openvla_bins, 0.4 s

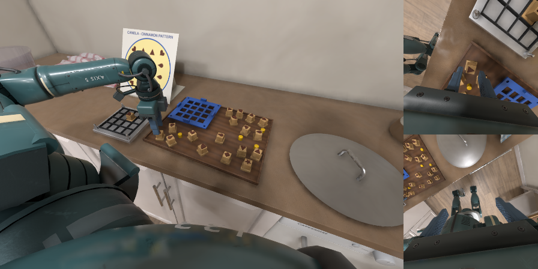R 288 -60 40, 0 72 70, 80 42 -43, 110. L -153 -26 555, 0 72 70, 5 -70 72, 36. Base. Head 37 44. Camera 1346, 0 -72 -70

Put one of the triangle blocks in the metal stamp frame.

128 128 128 128 128 128 255 129 130 128 128 128 127 83 128 128 128 128 128
